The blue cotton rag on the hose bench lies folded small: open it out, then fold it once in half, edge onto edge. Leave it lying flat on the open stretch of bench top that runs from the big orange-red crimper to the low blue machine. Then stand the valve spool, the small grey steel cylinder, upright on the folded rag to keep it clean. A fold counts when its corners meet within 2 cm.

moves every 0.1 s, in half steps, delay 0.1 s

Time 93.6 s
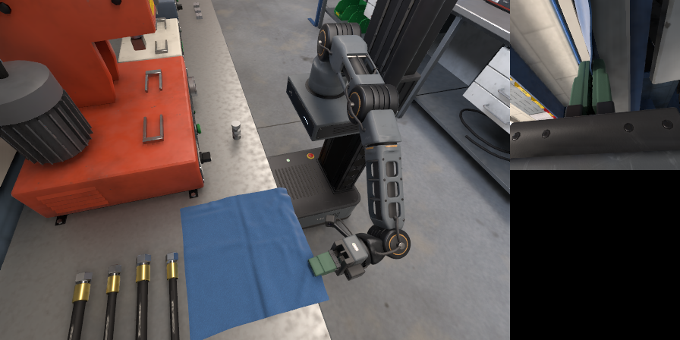C554 R533645287406509468510599498002e575597375

R499484498497500465500
R497488500497498465500
R494492499499496464500
R496494501499494464500
R496496501499494464500
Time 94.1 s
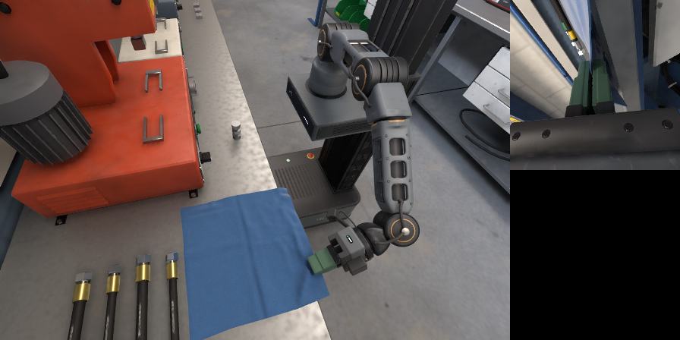C554 R532641286414538467542591496002e572581377

R494496499499494464500
R494496499500494466500
R494498502500494466500
R496498501499494464500
R496496501497494465500
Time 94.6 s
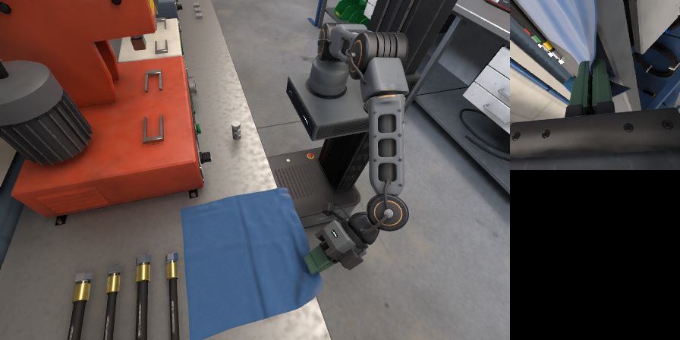C554 R531641287433563462569572499002e567570381

R494496502500494466500
R492498503500492466500
R491498501503490466500
R488500501506488467500
R486500500506488467500
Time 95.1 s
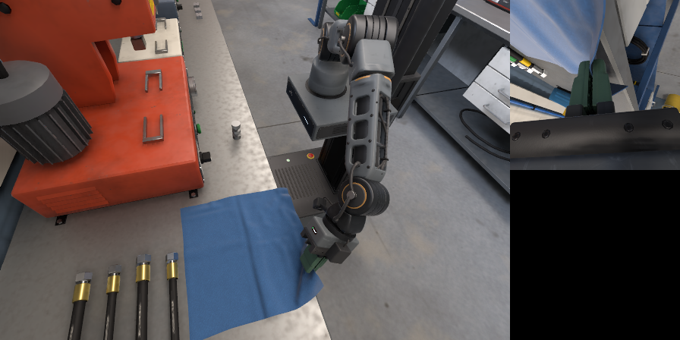C554 R529640287461583459589545505002e558564384

R487500502506486467500
R490500502506486467500
R488500501505486469500
R484500502504490475500
R480500499502492482500
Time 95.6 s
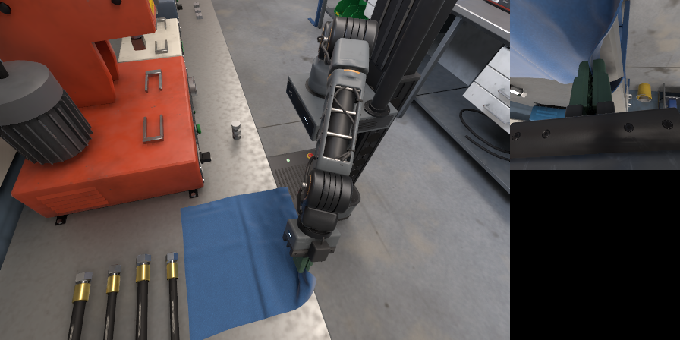C554 R525640287489591460597519517002e551566384

R476500500499496488500
R471500501
R471500501
R470500499
R469500497
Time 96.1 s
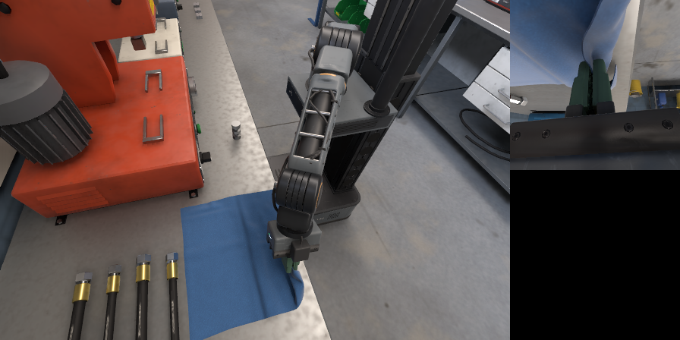C554 R519640287499592460597510520002e545571384

R472500498499500498500
R483500500
hold
hold
hold
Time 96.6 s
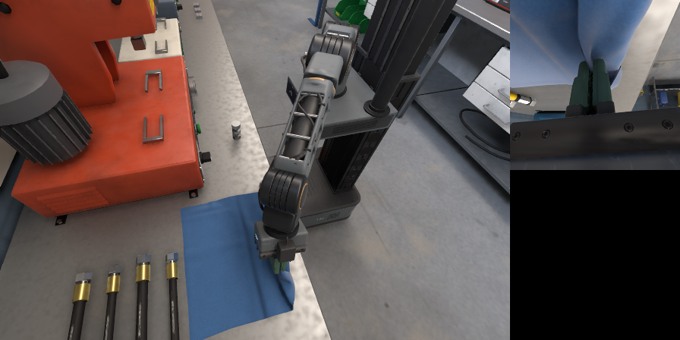C554 R513640286499592460598509520002e543575384

hold
hold
hold
hold
hold
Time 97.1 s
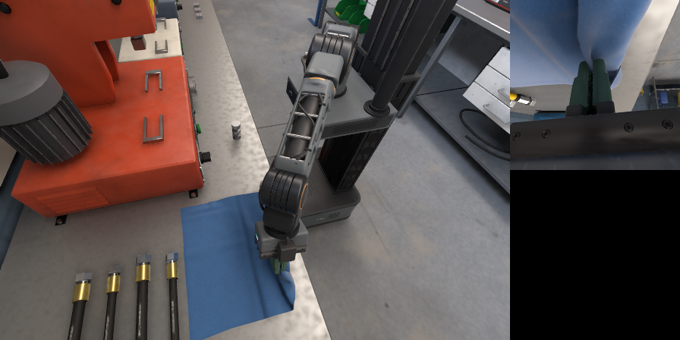C554 R513640286499592460598510520002e543574384

hold
R513498498500500507500
R529496497501502512500
R538494495502504513500
R534496496502506516500
R528498498501506519500
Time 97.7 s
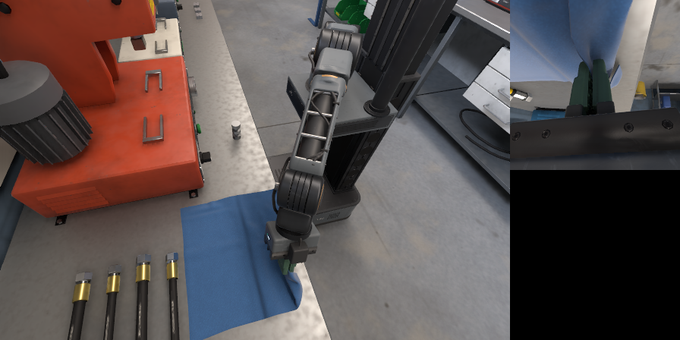C554 R519639286491592461597518518002e548570383

R525496497502508523500
R520498498501510529500
R516500498499510533500
R514498500497510534500
R514498500497510534500
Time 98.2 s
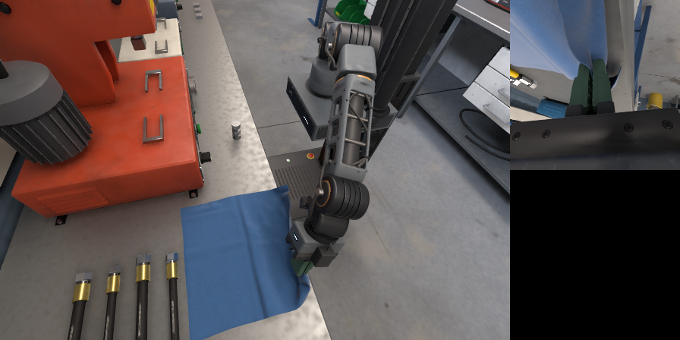C554 R524639285468587462592538512002e555568383

R514500500496512537500
R514500500496512537500
R514500500497510534500
R512500499497510534500
R510502500498508536500
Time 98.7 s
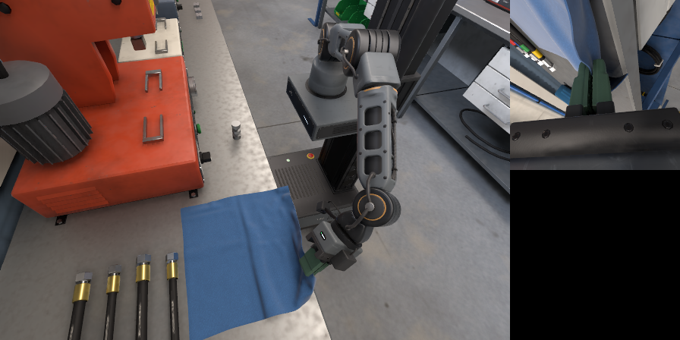C554 R529639285437569465574568502002e565572380

R508502501499506537500
R507504503499504537500
R507506503498502536500
R507506503498502536500
R507506503501504536500
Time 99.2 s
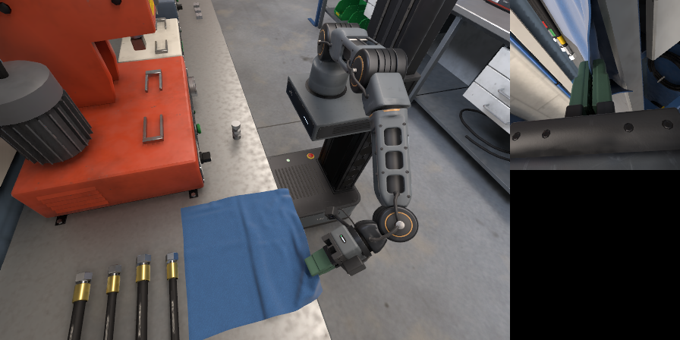C554 R531640285418547467550587498002e570579378

R507506503501504536500
R505504504499502533500
R505502504498500521500
hold
hold
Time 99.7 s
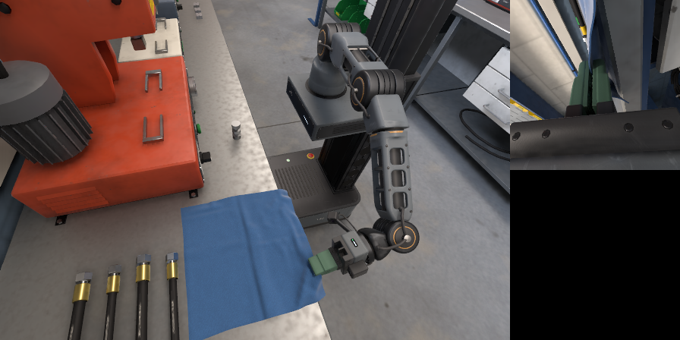C554 R532641286408521468523597497002e574590376

hold
hold
hold
R497500500501500502500
hold
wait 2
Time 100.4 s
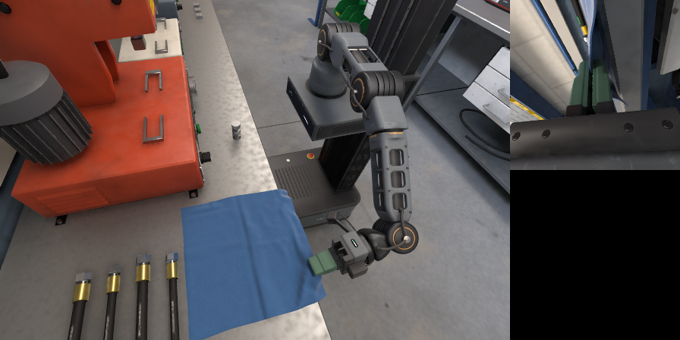C554 R532641286407520468522597497002e574590376

hold
R502508499502500510500
R503518500507498520500
R506522501506498523500
R506518501504498519515
R503512500504498512507
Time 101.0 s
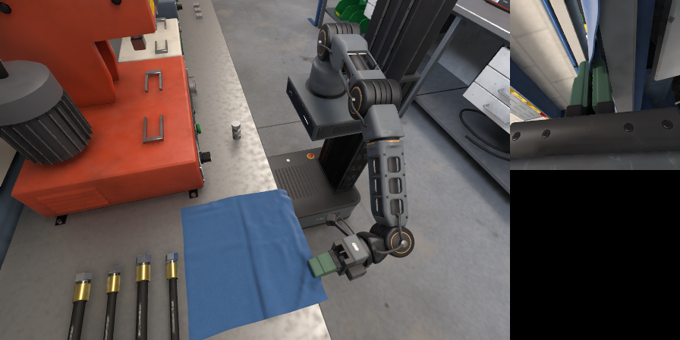C554 R533645286406510468510599501002e575599375

hold
R500500500
R500502500500500500505
hold
R500502500
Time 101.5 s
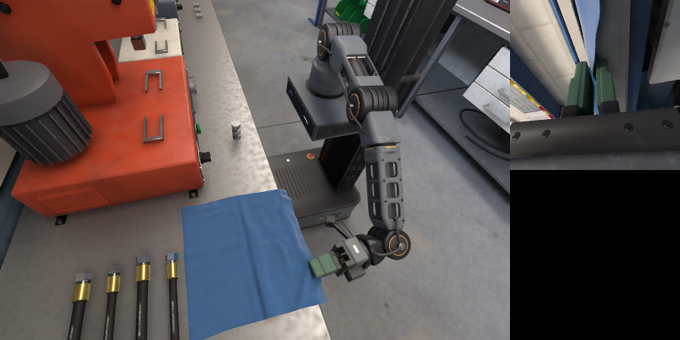C554 R533646286406507467506600502008e575601375

hold
R500500500500500500504
R502500496500498500500
R503500490500496497500
R506500484500494497500
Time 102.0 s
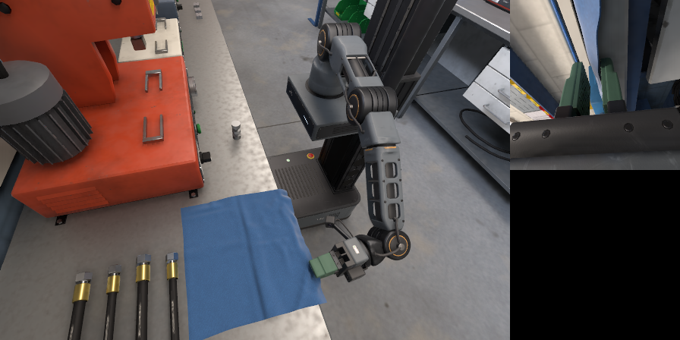C554 R533646285406507466507600502016e575602376

R507498478500490497500
R507500475502488496500
R507500475502488496500
R507502475502490496500
R508500477500490497500
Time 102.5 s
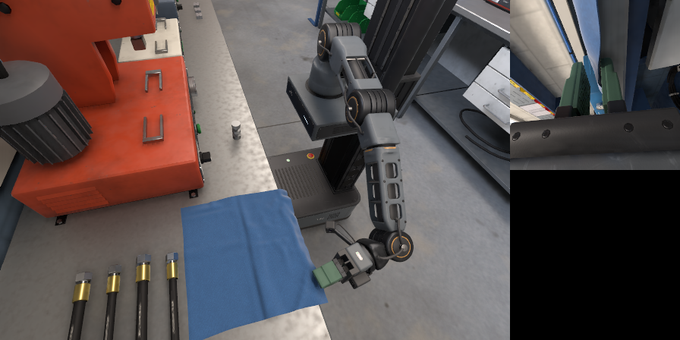C554 R535646279410511458510599504016e575605376

R507500485
R502498496500496500500
R500500500
hold
hold
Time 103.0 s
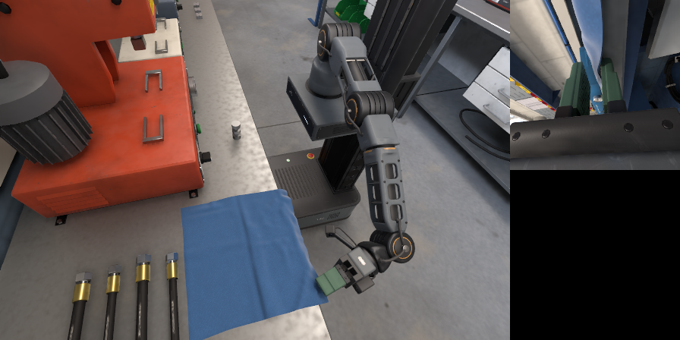C554 R536646276412512454511599505016e575605376

R500498500500500500484
hold
hold
hold
hold
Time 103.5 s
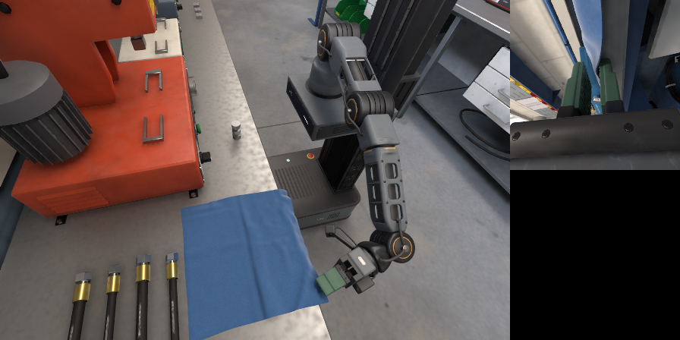C554 R536646276412512454511599505009e575605376

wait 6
R500498500
hold
hold
hold
R500494500497502485500
